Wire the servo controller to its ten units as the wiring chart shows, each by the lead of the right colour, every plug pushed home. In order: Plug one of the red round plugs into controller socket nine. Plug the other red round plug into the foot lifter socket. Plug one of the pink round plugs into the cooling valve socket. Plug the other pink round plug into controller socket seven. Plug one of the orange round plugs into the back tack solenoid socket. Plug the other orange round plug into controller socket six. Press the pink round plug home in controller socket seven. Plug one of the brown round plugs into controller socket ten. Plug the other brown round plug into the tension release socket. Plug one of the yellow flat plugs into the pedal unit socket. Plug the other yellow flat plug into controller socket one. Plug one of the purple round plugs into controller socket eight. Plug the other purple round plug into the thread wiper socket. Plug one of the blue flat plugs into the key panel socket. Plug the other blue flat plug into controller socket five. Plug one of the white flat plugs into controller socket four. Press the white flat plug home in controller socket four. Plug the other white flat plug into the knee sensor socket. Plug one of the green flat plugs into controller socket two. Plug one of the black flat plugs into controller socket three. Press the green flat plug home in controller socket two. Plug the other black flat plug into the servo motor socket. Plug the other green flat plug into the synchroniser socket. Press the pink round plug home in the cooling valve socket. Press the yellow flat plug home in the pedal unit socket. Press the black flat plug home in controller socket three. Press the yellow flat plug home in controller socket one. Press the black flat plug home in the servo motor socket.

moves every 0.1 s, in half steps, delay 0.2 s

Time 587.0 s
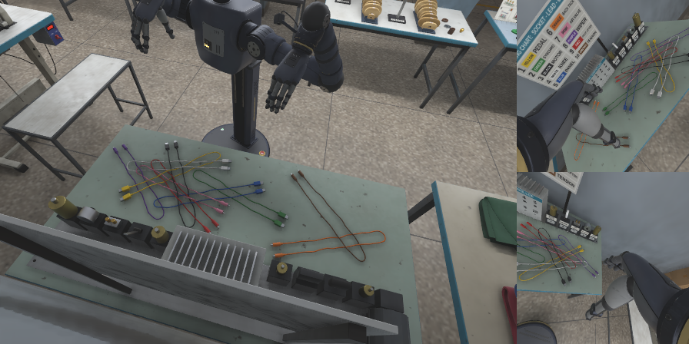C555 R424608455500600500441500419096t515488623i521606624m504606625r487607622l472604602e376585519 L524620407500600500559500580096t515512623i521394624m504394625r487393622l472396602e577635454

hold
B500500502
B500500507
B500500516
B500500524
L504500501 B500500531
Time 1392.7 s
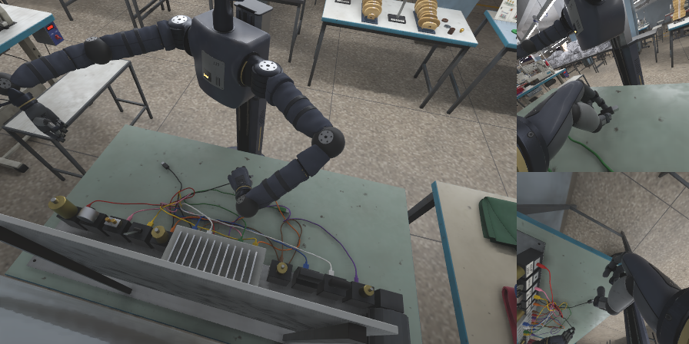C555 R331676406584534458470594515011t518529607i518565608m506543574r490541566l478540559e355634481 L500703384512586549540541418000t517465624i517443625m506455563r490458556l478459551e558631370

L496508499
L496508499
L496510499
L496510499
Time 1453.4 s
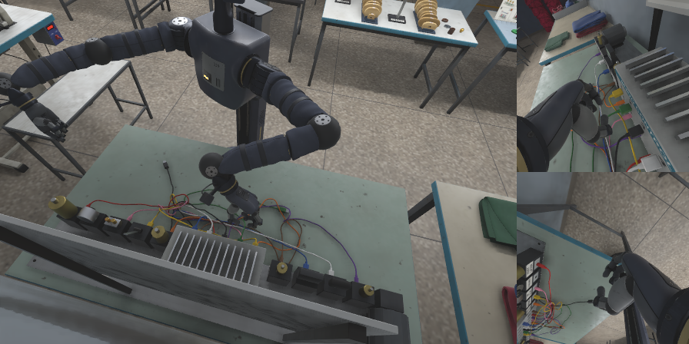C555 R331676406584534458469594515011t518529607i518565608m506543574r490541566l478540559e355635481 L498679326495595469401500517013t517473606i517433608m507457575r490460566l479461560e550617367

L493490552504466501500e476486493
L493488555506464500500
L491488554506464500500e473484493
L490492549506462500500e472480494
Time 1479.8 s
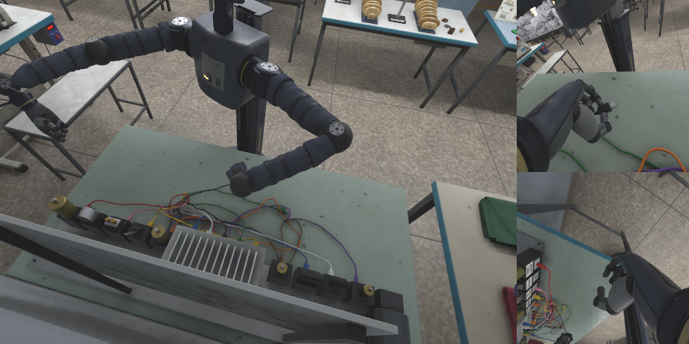C555 R331676406584534458470594515011t518529607i518565608m506543574r490541566l478540559e355635481 L500698379521597516538507408005t518468606i518440608m507454562r490457556l478458550e565630375

L510498493499504499500
L510498496
L510500496500504500500
L511500494500504500500
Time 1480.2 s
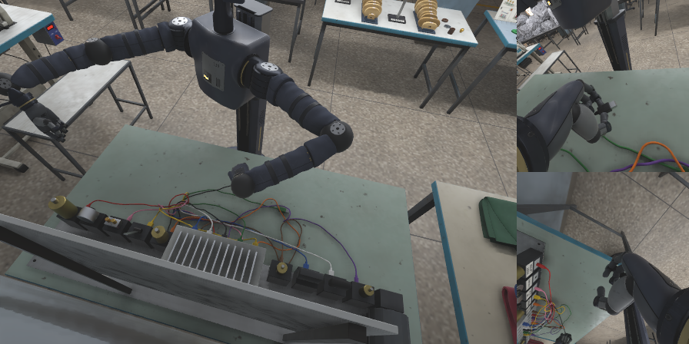C555 R331676406584534458470594515011t518529607i518565608m506543574r490541566l478540559e355635481 L503698378522597514536506407005t518468606i518440608m507454562r490457556l478458550e566630375

L511500494499504499500
L509500494499504499500
L509498494499504499500
L511498494
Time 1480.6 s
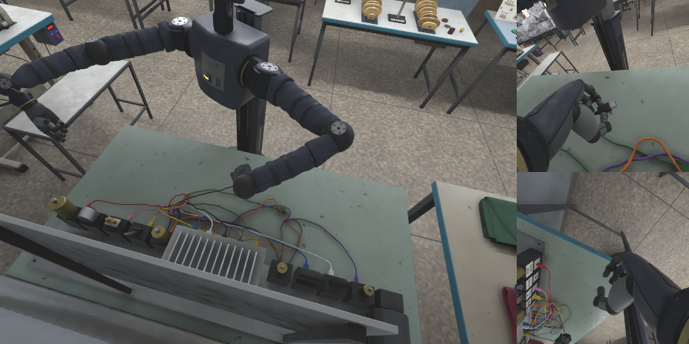C555 R331676406584534458469594515011t518529607i518565608m506543574r490541566l478540559e355635481 L505698376523597513533505406005t518468606i518440608m507454562r490457556l478458550e566630376

L511500494499502501500
L511500494499504501500
L511500494499504499500
L511500494499504499500
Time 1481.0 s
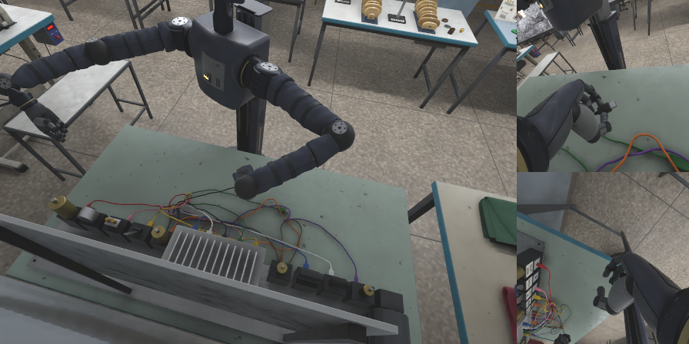C555 R331676406584534458469594515011t518529607i518565608m506543574r490541566l478540559e355635481 L507698375523597512531504405005t518468606i518440608m507454562r490457556l478458550e567630376

L509500494499504499500
L509498494
L510498493500504500500
L510500493
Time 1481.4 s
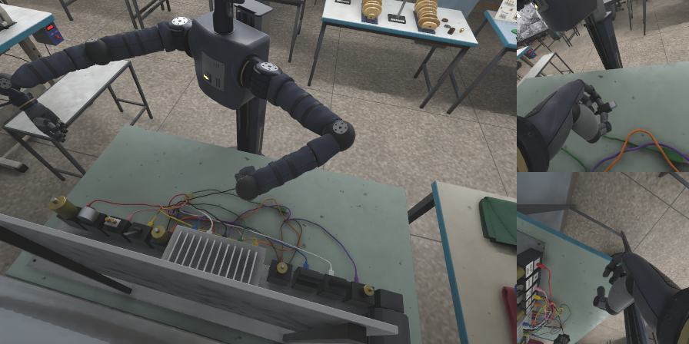C555 R331676406584534458470594515011t518529607i518565608m506543574r490541566l478540559e355635481 L509697374524597510529503404005t518468606i518440608m507454562r490457556l478458550e568630377

L509500494499504499500
L509500494t500492496
L510498493497502500500
L511500494499504501500
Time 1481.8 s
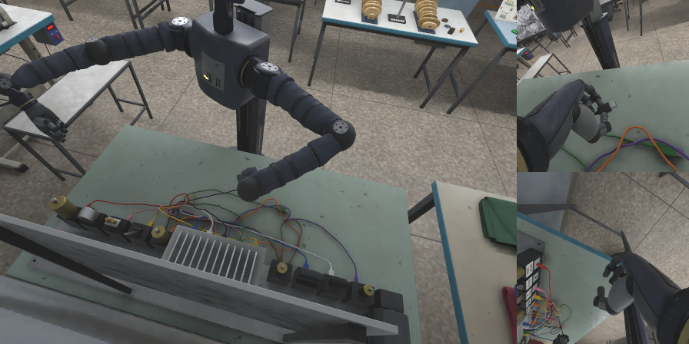C555 R331676406584534458470594515011t518529607i518565608m506543574r490541566l478540559e355635481 L511697372525597509526503403005t518468606i518440608m507454562r490457556l478458550e568630377

L511500494500504500500
L510500493499502499500
L509498492499502499500
L509498494500504500500
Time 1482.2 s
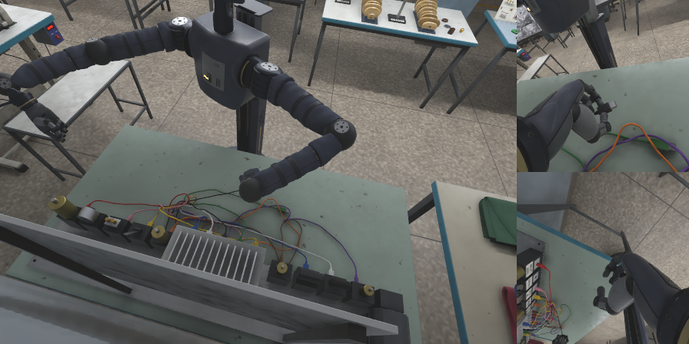C555 R331676406584534458470594515011t518529607i518565608m506543574r490541566l478540559e355635481 L513697371525597508524502403005t518467606i518440608m507454562r490457556l478458550e569631378

L509500494
L510500493497502500500
L510500493497502500500
L510500493499504499500
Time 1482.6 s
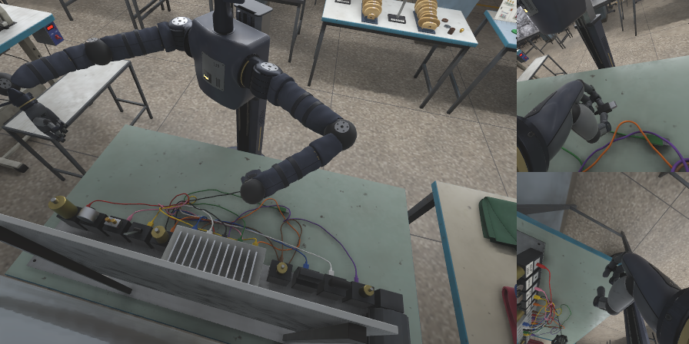C555 R331676406584534458470594515011t518529607i518565608m506543574r490541566l478540559e355635481 L515697369525597507522501402005t518467606i518440608m507454562r490457556l478458550e569631378

L509500492500504500500
L509498492
L510498493499502499500
L510500493499504499500
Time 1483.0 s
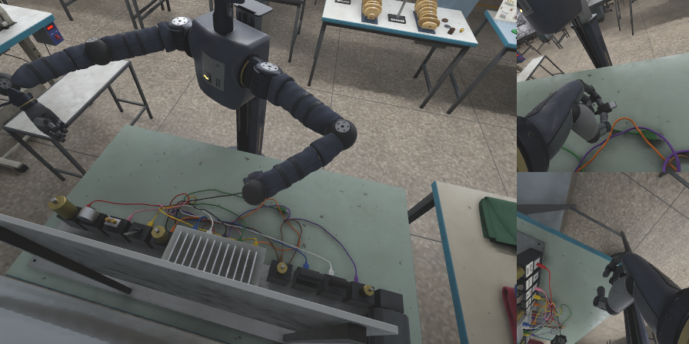C555 R331676406584534458470594515011t518529607i518565608m506543574r490541566l478540559e355635481 L517697367525597506520501402005t518467606i518440608m507454562r490457556l478458550e570631378

L510500493
L510500493499502501500
L510500493499502501500
L509498494499502499500
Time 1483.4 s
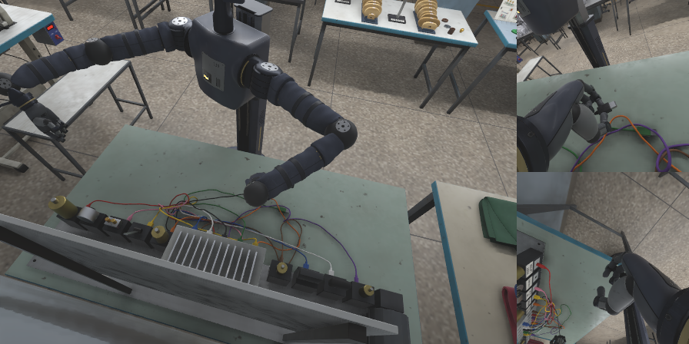C555 R331676406584534458470594515011t518529607i518565608m506543574r490541566l478540559e355635481 L519697366525597504518500402005t518467606i518440608m507454562r490457556l478458550e570631379

L509498494499502499500
L509498492500504500500
L509500492499504501500
L509500492
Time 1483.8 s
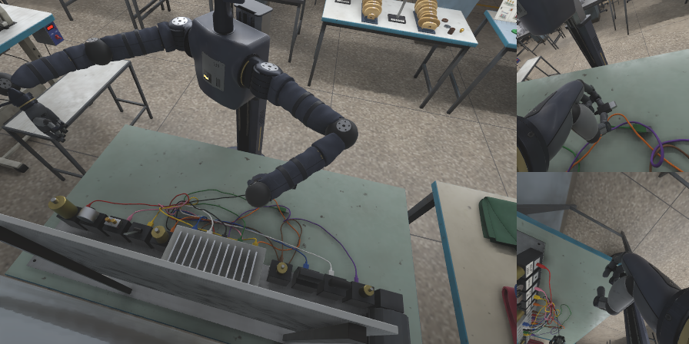C555 R331676406584534458470594515011t518529607i518565608m506543574r490541566l478540559e355635481 L521697364526597503516499401005t518467606i518440608m507454562r490457556l478458550e570631379

L510500493499502499500
L510498493
L509498494500504500500
L510500493
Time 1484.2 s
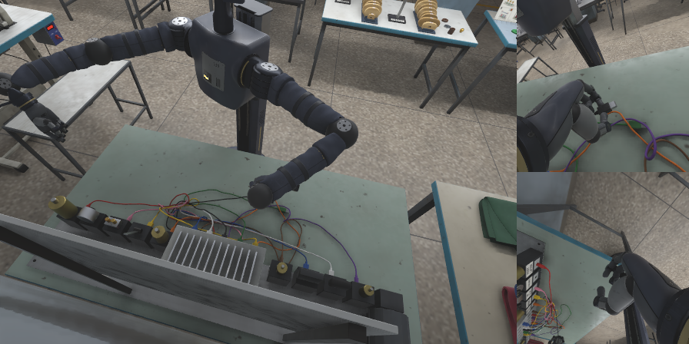C555 R331676406584534458470594515011t518529607i518565608m506543574r490541566l478540559e355635481 L523697362526597502514498401005t518467606i518440608m507454562r490457556l478458550e571631379

L509500492497502500500
L509500492497502500500
L510498493
L510500493500504500500
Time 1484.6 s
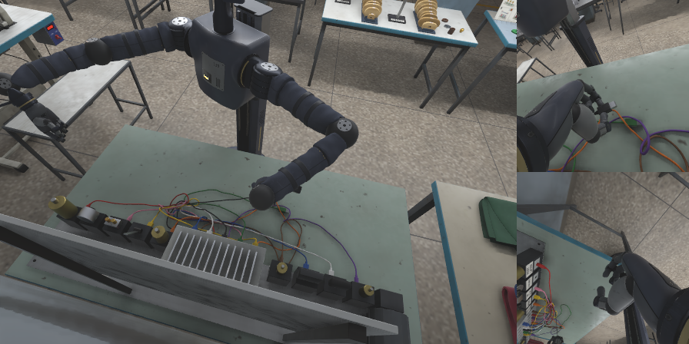C555 R331676406584534458470594515011t518529607i518565608m506543574r490541566l478540559e355635481 L524697360526597500512497401005t518467606i518440608m507454562r490457556l478458550e571631380

L510500493
L507500493499502499500
L507500493499502499500
L510500493
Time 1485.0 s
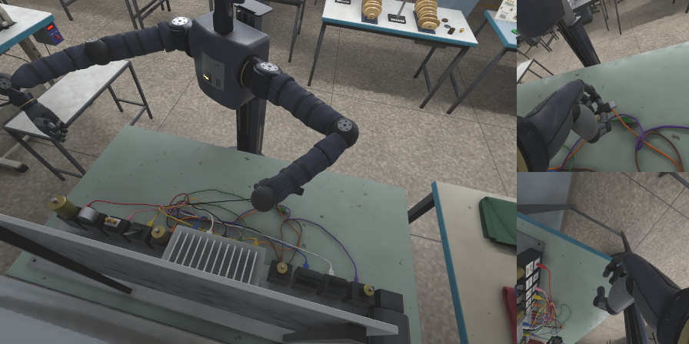C555 R331676406584534458470594515011t518529607i518565608m506543574r490541566l478540559e355635481 L526697359526597500510497401005t518467606i518440608m507454562r490457556l478458550e571631380

L510500493499504501500
L510500493
L510498493
L510498493499502499500
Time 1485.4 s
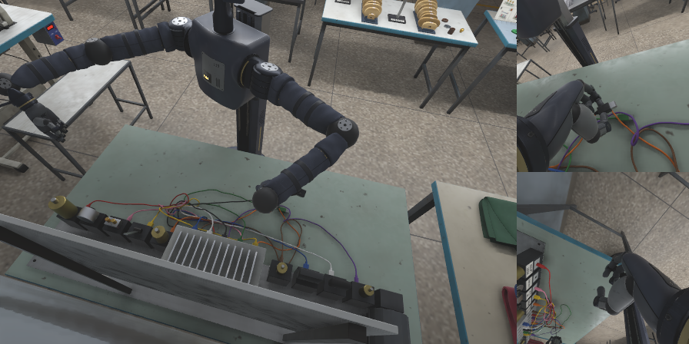C555 R331676406584534458470594515011t518529607i518565608m506543574r490541566l478540559e355635481 L528697357526597498508496400005t518467606i518440608m507454562r490457556l478458550e572631380

L510500493499504499500
L510500493
L510500493500502500500
L510500493499502501500
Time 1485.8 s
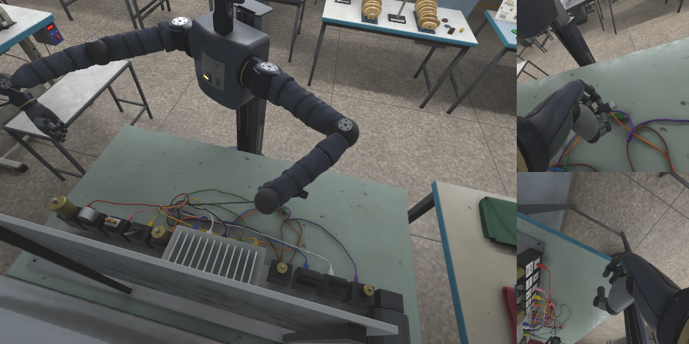C555 R331676406584534458470594515011t518529607i518565608m506543574r490541566l478540559e355635481 L530697355526596497506496400005t517467606i518440608m507454562r490457556l478458550e572631380

L510500493497504500500
L510498493
L509498494500502500500
hold
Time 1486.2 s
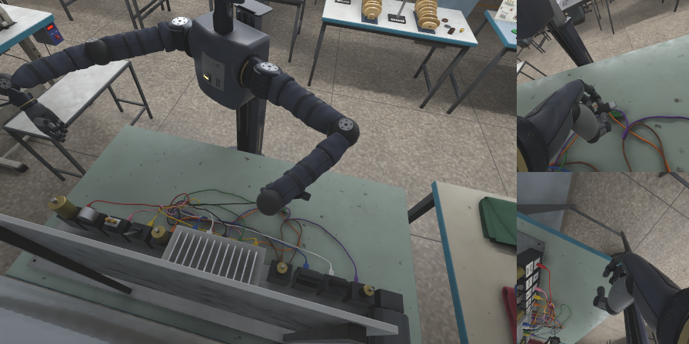C555 R331676406584534458470594515011t518529607i518565608m506543574r490541566l478540559e355635481 L532697354526596496504494400005t517467606i518440608m507454562r490457556l478458550e572631381

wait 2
Li502509495
hold
L501500499
Li502510495
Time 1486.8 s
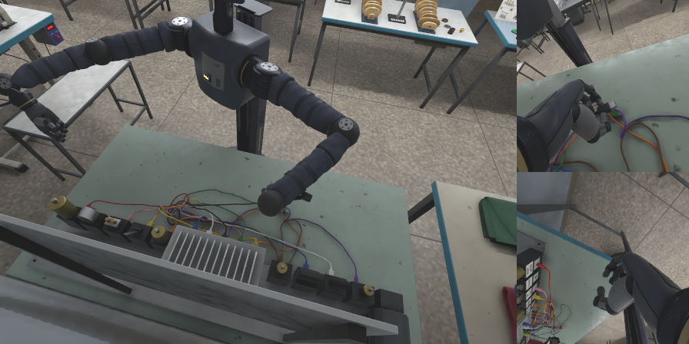C555 R331676406584534458470594515011t518529607i518565608m506543574r490541566l478540559e355635481 L532697353526596496504495400005t517467606i518440608m507454562r490457556l478458550e572631381

L507500499t501491495
L511500497497502500500i501510494
L513500496t501490495i501511494
L511500494t501491495i501510494
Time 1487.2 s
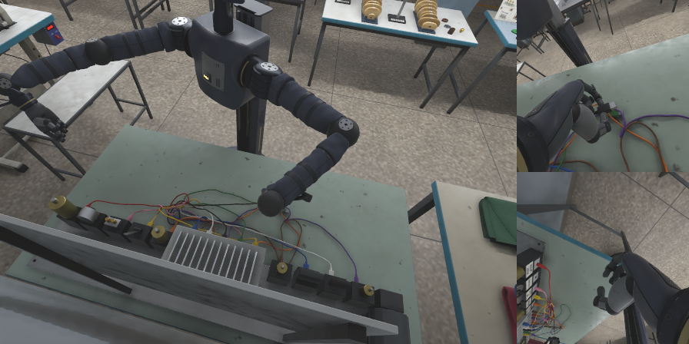C555 R331676406584534458470594515011t518529607i518565608m506543574r490541566l478540559e355635481 L533697353526596496504495400005t517467606i519440608m507454562r490457556l478458550e573632381

L511500494500502500500
L511500494
L511500494497502500500
L511500494t502490495i503512494
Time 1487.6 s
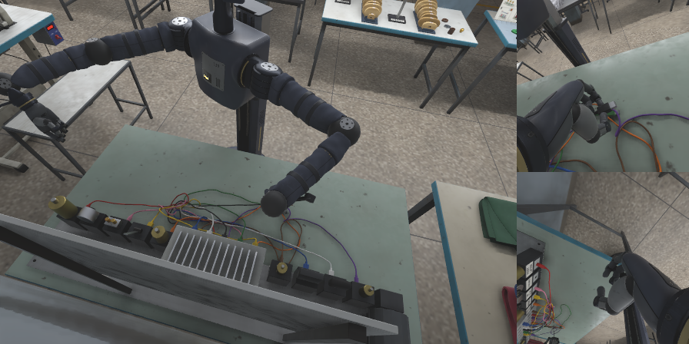C555 R331676406584534458470594515011t518529607i518565608m506543574r490541566l478540559e355635481 L535697352526596494502494400005t517467606i518440608m507454562r490457556l478458550e573632382

L511500494497502500500t502488494i503513493
L513500496t502486492i503515491
L513500496499502501500t502484491i501517489
L513500496t503481489i503519487
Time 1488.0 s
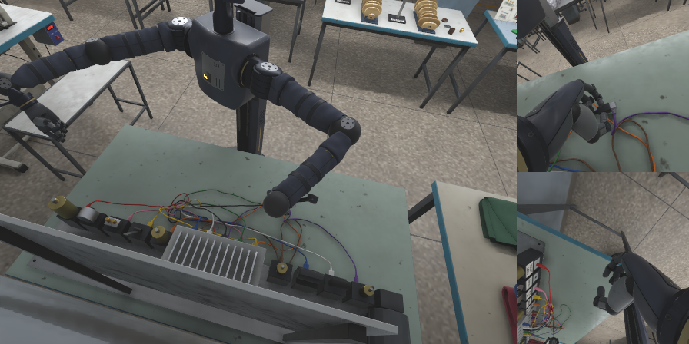C555 R331676406584534458470594515011t518529607i518565608m506543574r490541566l478540559e355635481 L537697351526596492501492400005t517467606i521441608m507454562r490457556l478458550e574632383

L511500494500502500500t503480488i504520486
L511500494499502499500
L513500496497502500500
L511500497
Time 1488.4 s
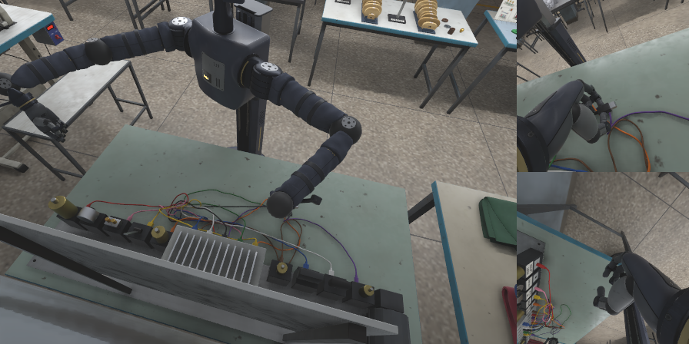C555 R331676406584534458470594515011t518529607i518565608m506543574r490541566l478540559e355635481 L540697349526596492500491400005t517467606i519441608m507454562r490457556l478458550e575632383

L511500497499502501500
L513500496
L513500496499502499500
L511500494499502499500
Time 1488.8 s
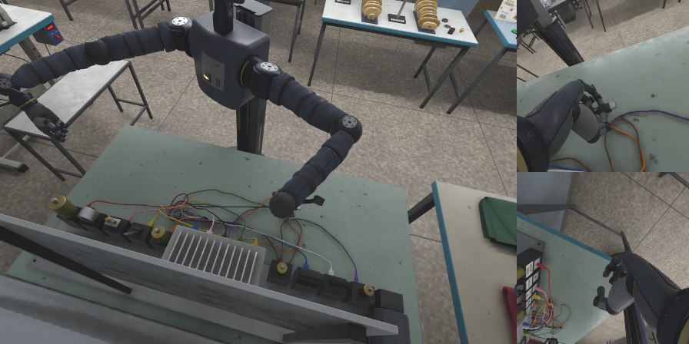C555 R331676406584534458470594515011t518529607i518565608m506543574r490541566l478540559e355635481 L542697348525596490498490401005t517467606i519441608m507454562r490457556l478458550e576632385

L510500496t503483490i503518488
L510500496499502501500t503486492i502515490
L511500494t502490495i501511494r500500499
L511500494497502500500t502492495i502510494
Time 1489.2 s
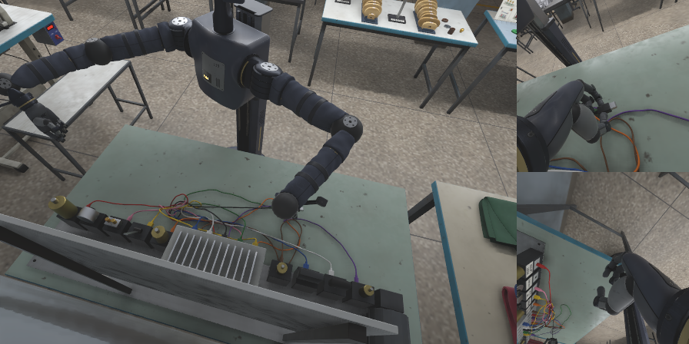C555 R331676406584534458470594515011t518529607i518565608m506543574r490541566l478540559e355635481 L544697347526596489497489401005t518467606i519441608m507454562r490457556l478458550e576632385

L511500494
L510500496497502500500r500500501
L511500494
L511500494500502500500
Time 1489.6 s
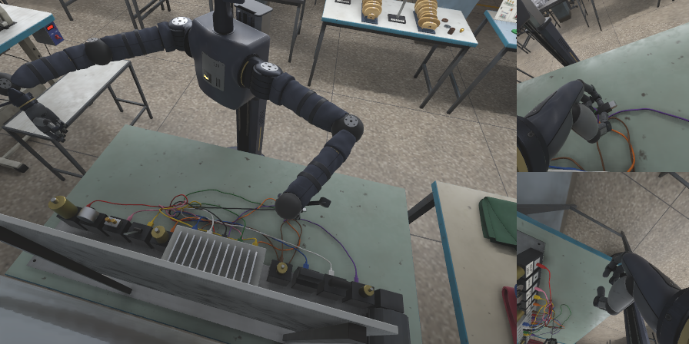C555 R331676406584534458470594515011t518529607i518565608m506543574r490541566l478540559e355635481 L546697346526596487496488401005t519467606i519441608m507454562r490457555l478458550e577633386

L513500496500502500500
L510500496497502500500
L510498496497502500500
L510498496
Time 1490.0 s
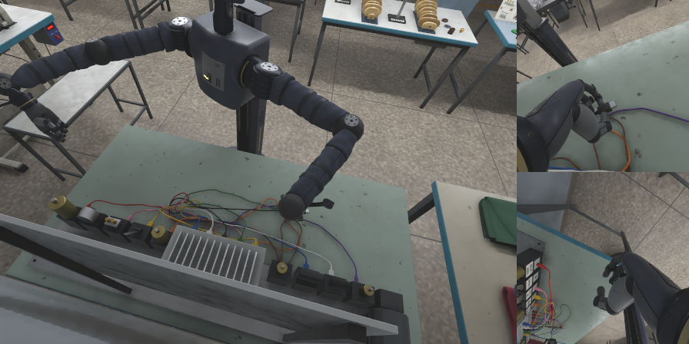C555 R331676406584534458470594515011t518529607i518565608m506543574r490541566l478540559e355635481 L549697345525596486495487401005t519467606i520441608m507454562r490457556l478458550e578633387

L511500494500502500500
L511500494499502501500
L510500496497502500500
L510500496
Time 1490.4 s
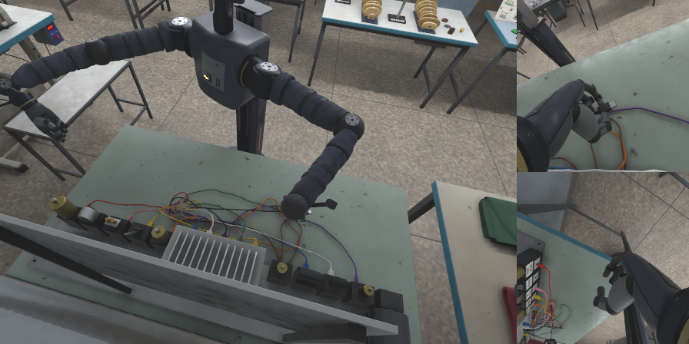C555 R331676406584534458470594515011t518529607i518565608m506543574r490541566l478540559e355635481 L551697344525596485493486401005t519467606i520441608m507454562r490457556l478458550e578633387

L510500496e504506504
L513500496499502501500e503508506
L513500496e504506507
L511500494497502500500
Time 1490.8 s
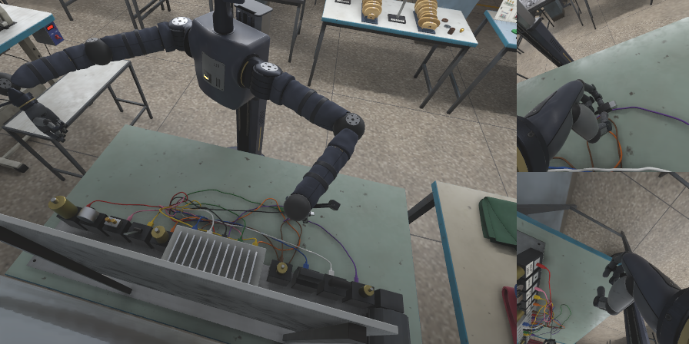C555 R331676406584534458470594515011t518529607i518565608m506543574r490541566l478540559e355635481 L553697343525595483492485401005t519467606i520441608m507454562r490457556l478458550e579634388

L511500494
L511500494499502499500
L511500494
L513500496499502501500
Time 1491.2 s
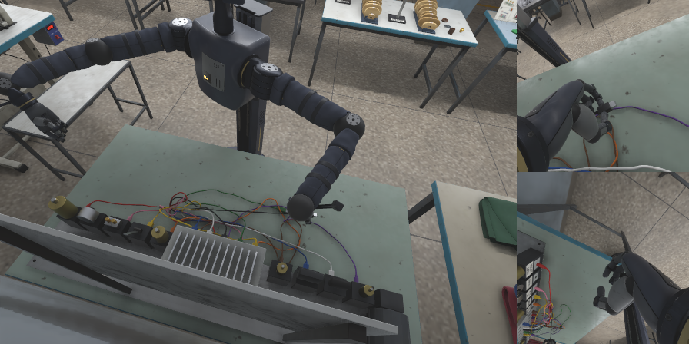C555 R331676406584534458469594515011t518529607i518565608m506543574r490541566l478540559e355635481 L555697342524595482491484402005t519467606i520441608m507454562r490457556l478458550e580634389

L513500496t501491495i501511494
L513500496497502500500t501488494i501513492m500500501
L510500496t502486493i502515491
L510500496t502484492i503516491
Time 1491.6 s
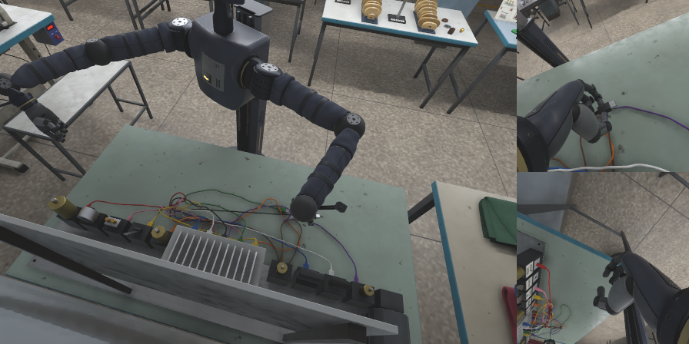C555 R331676406584534458470594515011t518529607i518565608m506543574r490541566l478540559e355635481 L557697340524595481490483402005t519467606i519441608m507454562r490457556l478458550e580634390

L511500494499502501500t501485492i503515491
L513500496t502483491i504517490
L513500496t502481489i503518488
L513500496497500500500t503480488i504520486
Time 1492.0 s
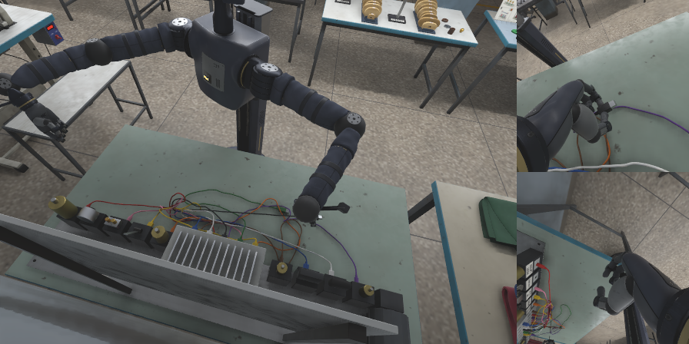C555 R331676406584534458470594515011t518529607i518565608m506543574r490541566l478540559e355635481 L559697339523595479488481402005t519467606i519441608m507454563r490457556l478458550e581634390

L511500497497502500500i504519487
L511500497t502480488
L513500496
L513500496497502500500
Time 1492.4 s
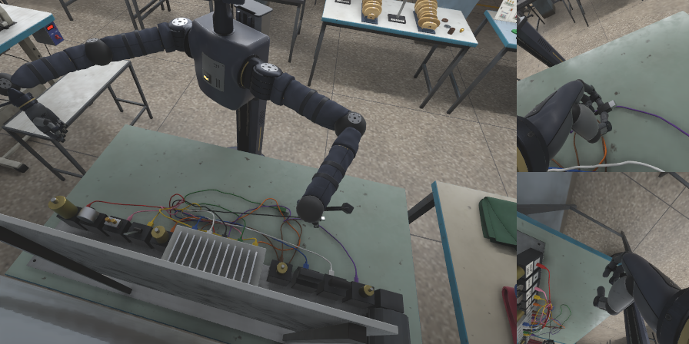C555 R331676406584534458470594515011t518529607i518565608m506543574r490541566l478540559e355635481 L562697339523595478487480403004t519467606i519441608m507454563r490457556l478458550e581635391

L513500496
L513500496
L513500496
L513500496497502500500
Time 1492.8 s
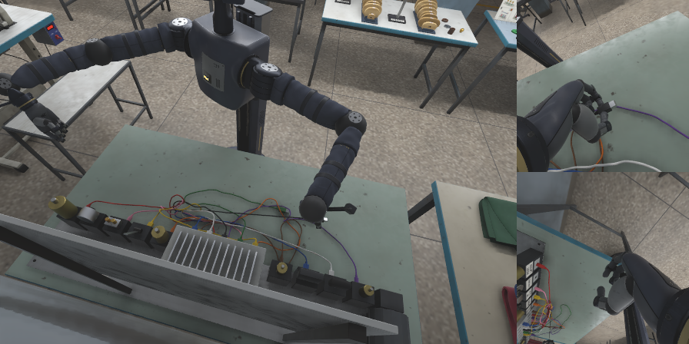C555 R331676406584534458470594515011t518529607i518565608m506543574r490541566l478540559e355635481 L564697337523594476486479403004t519467606i519441608m507454563r490457556l478458550e582635392

Re501500499 L513500496e504508507
L513500496
L513500496499502501500
L513502496
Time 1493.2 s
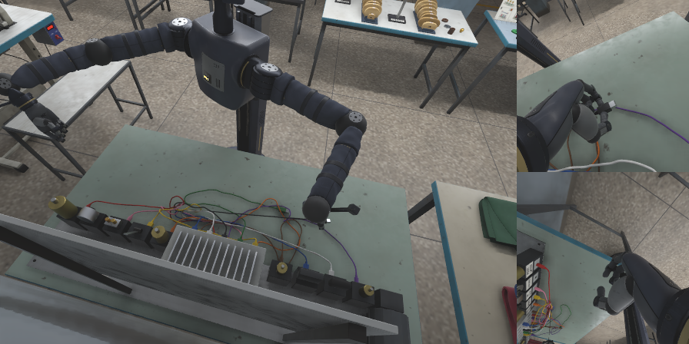C555 R331676406584534458470594515011t518529607i518565608m506543574r490541566l478540559e355635481 L566697336523594475486478404004t519467606i519441608m507454563r490457556l478458550e582636393

L513500496
L513500496497500500500
L514500497497502500500
L514500497
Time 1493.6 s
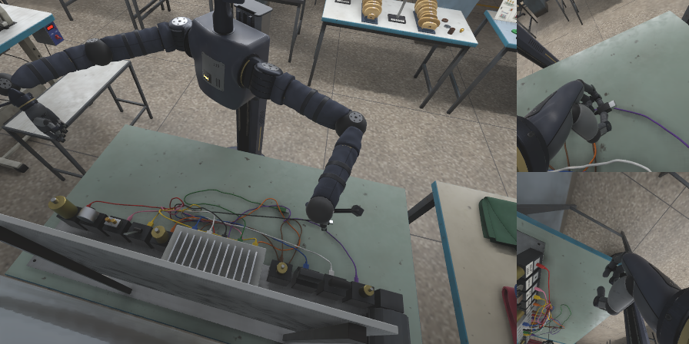C555 R331676406584534458470594515011t518529607i518565608m506543574r490541566l478540559e355635481 L568697335522594474485477404004t519467606i519441608m507454563r490457556l478458550e583636393

L513500496499502501500
L513500496
L513500496497500500500
L513500496497500500500
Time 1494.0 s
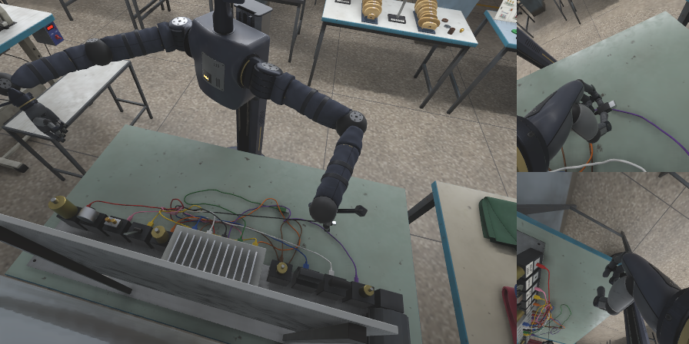C555 R331676406584534458470594515011t518529607i518565608m506543574r490541566l478540559e355635481 L571697335521594472483476404004t518467606i519441608m507454563r490457556l478458550e583636394

L513500496
L513500496499502501500
L513500496
L514500497499502499500
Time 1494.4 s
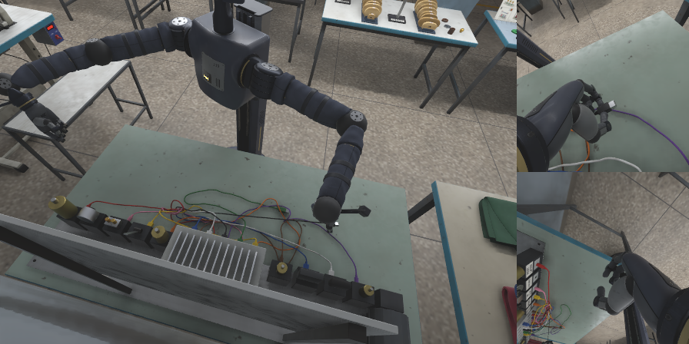C555 R331676406584534458470594515011t518529607i518565608m506543574r490541566l478540559e355635481 L573697334521593471483474405004t518467606i519441608m507454563r490457556l478458550e584636395

L514500497499502499500
L514500497497502500500
L516500496
L516500496
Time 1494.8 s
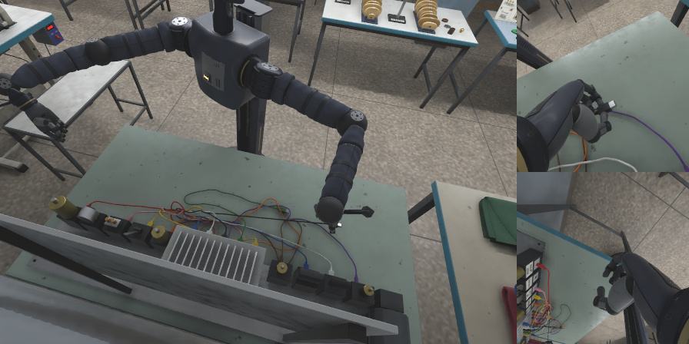C555 R331676406584534458470594515011t518529607i518565608m506543574r490541566l478540559e355635481 L575697333521593470482473405004t518467606i519441608m507454563r490457556l478458550e584636396

L513502496499500501500
L513502496499502501500
L514500497497502500500
L514500497
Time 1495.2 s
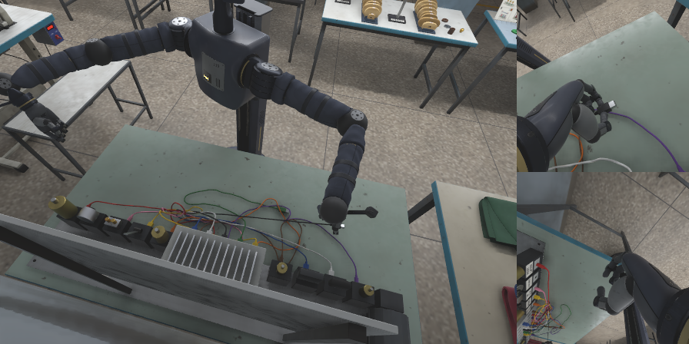C555 R331676406584534458470594515011t518529607i518565608m506543574r490541566l478540559e355635481 L578697332520593468481472406004t518467606i519441608m507454563r490457556l478458550e585636396

L514500497499502501500
L514502494499502501500
L516502496
L516502496
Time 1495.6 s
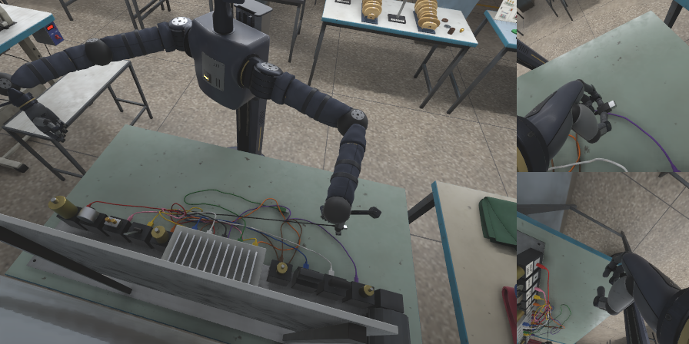C555 R331676406584534458470594515011t518529607i518565608m506543574r490541566l478540559e355635481 L580697331519592467480471406004t518467606i519441608m507454563r490457556l478458550e585636397

L516500496497502500500
L514500494e501508504
L516502496
L516502496499500501500
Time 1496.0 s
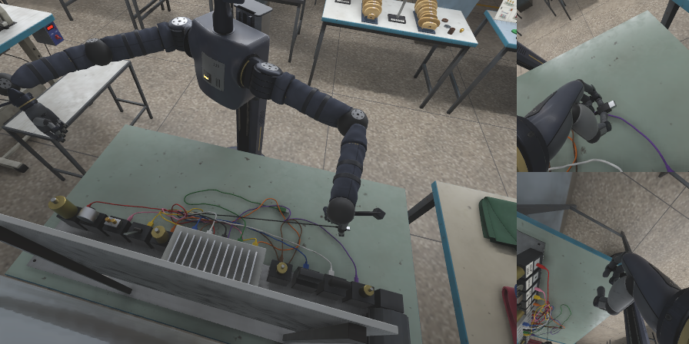C555 R331676406584534458470594515011t518529607i518565608m506543574r490541566l478540559e355635481 L582697330519592465479469407004t518467606i519441608m507454563r490457556l478458550e585637397

L514502497497502500500
L514500497
L514500497
L514500494499502501500
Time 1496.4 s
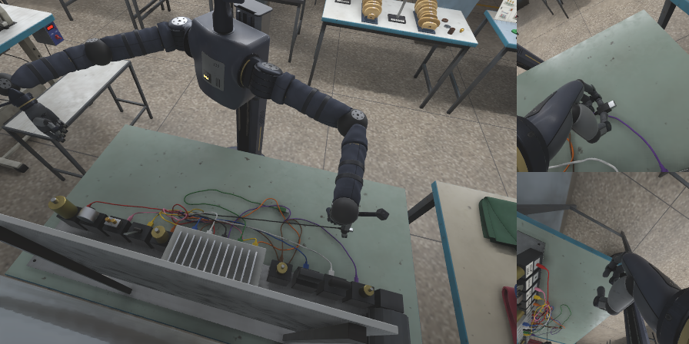C555 R331676406584534458470594515011t518529607i518565608m506543574r490541566l478540559e355635481 L585698329519591464478468408004t518467606i519441608m507454563r490457556l478458550e586637398

L514500494
L516502496497500500500
L516502496497500500500
L514500497
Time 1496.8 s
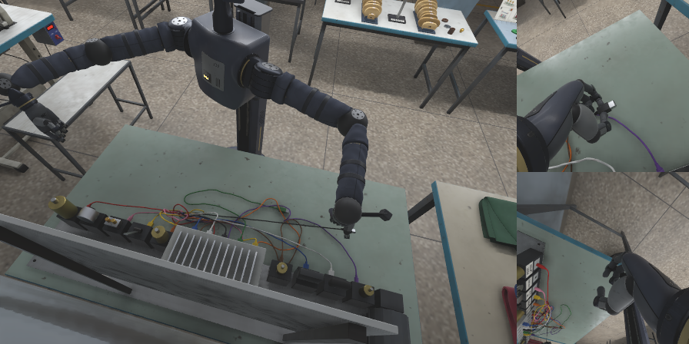C555 R331676406584534458470594515011t518529607i518565608m506543574r490541566l478540559e355635481 L587698328518591463478467408004t518467606i519441608m507454563r490457556l478458550e586637398

L514500497499502501500
L516500496
L513500496
L509500497499500499500
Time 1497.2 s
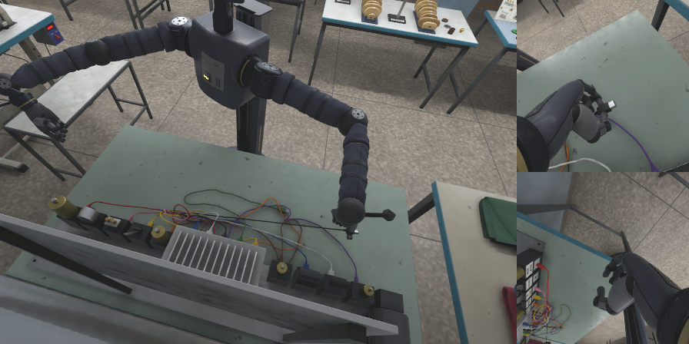C555 R331676406584534458470594515011t518529607i518565608m506543574r490541566l478540559e355635481 L589698327517591462477466409004t518467606i519440608m507454563r490457556l478458550e586637398

hold
hold
hold
hold
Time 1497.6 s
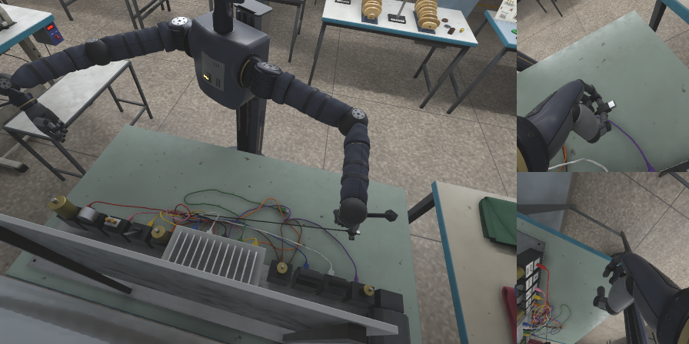C555 R331676406584534458470594515011t518529607i518565608m506543574r490541566l478540559e355635481 L590698327517591461477466409004t518467606i519440608m507454563r490457556l478458550e586637398

hold
L504502499
L510500499
L514500497499502501500
L517500497
L517500497
L516500496499500501500
